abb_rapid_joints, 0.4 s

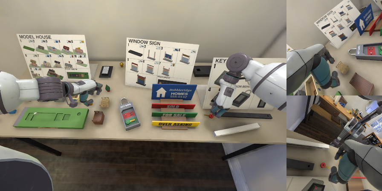R joints 79 48 -74 92 99 -100 -131, 599 -261 84, 10 10 -99, -99 14 -8, 17, tips 24 31 133, 26 82 134, 9 55 92. L joints 14 90 -31 130 26 -33 59, 497 378 99, 8 -2 -100, -96 25 -9, 19, tips 24 -30 134, 25 -85 136, 9 -54 92. Torso joints 511. Base. Head 14 54. Camera 166 18 692, 57 14 -81, 25 -97 0
T_ROB_R: MoveAbsJ [78.6,48.5,-74.1,92.4,98.6,-100.3,-131.1], vmax, fine, tool0;
T_ROB_R: g_MoveTo 17.2;
T_ROB_R: Set_thumb [24.3,30.6,132.8];
T_ROB_R: Set_index [25.8,81.7,134.5];
T_ROB_R: Set_middle [8.8,54.7,92.0];
T_ROB_L: MoveAbsJ [14.5,89.6,-30.8,129.9,26.2,-32.9,58.7], vmax, fine, tool0;
T_ROB_L: g_MoveTo 18.9;
T_ROB_L: Set_thumb [24.5,-30.3,133.7];
T_ROB_L: Set_index [25.5,-85.3,135.6];
T_ROB_L: Set_middle [8.7,-53.9,92.4];
Set_torso [510.8];
Set_base [0.0,0.0,0.0];
Set_head [14.3,54.3];

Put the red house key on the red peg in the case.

T_ROB_R: MoveAbsJ [76.3,47.2,-75.3,90.0,95.9,-97.8,-133.0], vmax, fine, tool0;
T_ROB_R: g_MoveTo 16.5;
T_ROB_R: Set_thumb [24.3,31.6,132.8];
T_ROB_R: Set_index [25.4,83.4,135.7];
T_ROB_R: Set_middle [8.8,54.7,93.0];
T_ROB_L: MoveAbsJ [14.5,89.5,-30.8,129.8,26.3,-32.9,58.7], vmax, fine, tool0;
T_ROB_L: g_MoveTo 19.0;
T_ROB_L: Set_thumb [24.5,-29.8,133.5];
T_ROB_L: Set_middle [8.8,-54.7,91.7];
Set_head [14.2,54.2];
